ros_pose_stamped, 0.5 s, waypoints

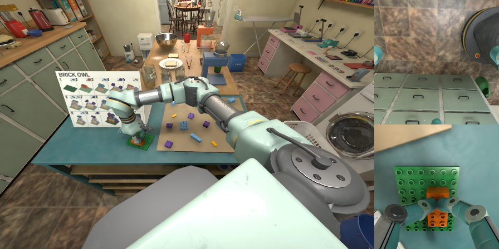R 513 -19 905, 0 0 -100, -19 98 0, 68, tips 0 -8 147, 7 5 147, -95 55 130. L 358 429 1095, 0 0 -100, 0 -100 0, 142, tips 0 82 147, 71 -41 147, -71 -41 147. Base. Head -32 50. Camera 91 -38 1436, 54 -34 -77, -53 -85 0
right_pose: {position: {x: 0.5134, y: -0.0191, z: 0.9050}, orientation: {x: -0.096, y: 0.995, z: -0.001, w: 0.000}}
right_gripper: {position: 0.0679}
right_thumb: {thumb_x: 0.0000, thumb_y: -0.0079, thumb_z: 0.1466}
right_index: {index_x: 0.0068, index_y: 0.0047, index_z: 0.1469}
right_middle: {middle_x: -0.0951, middle_y: 0.0546, middle_z: 0.1295}
left_pose: {position: {x: 0.3582, y: 0.4291, z: 1.0950}, orientation: {x: 1.000, y: 0.000, z: -0.001, w: 0.001}}
left_gripper: {position: 0.1421}
left_thumb: {thumb_x: 0.0000, thumb_y: 0.0820, thumb_z: 0.1466}
left_index: {index_x: 0.0711, index_y: -0.0411, index_z: 0.1465}
left_middle: {middle_x: -0.0711, middle_y: -0.0410, middle_z: 0.1465}
base: {forward: 0.0000, left: 0.0000, turn_left: 0.000}
head: {pan: -0.557, tilt: 0.873}

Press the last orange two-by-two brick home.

right_pose: {position: {x: 0.5127, y: -0.0192, z: 0.8961}, orientation: {x: -0.096, y: 0.995, z: -0.001, w: 0.000}}
right_thumb: {thumb_x: 0.0000, thumb_y: -0.0088, thumb_z: 0.1470}
right_index: {index_x: 0.0068, index_y: 0.0033, index_z: 0.1459}
right_middle: {middle_x: -0.0952, middle_y: 0.0546, middle_z: 0.1295}
left_pose: {position: {x: 0.3583, y: 0.4290, z: 1.0949}, orientation: {x: 1.000, y: 0.000, z: -0.001, w: 0.001}}
base: {forward: 0.0000, left: 0.0001, turn_left: 0.000}
head: {pan: -0.556, tilt: 0.873}
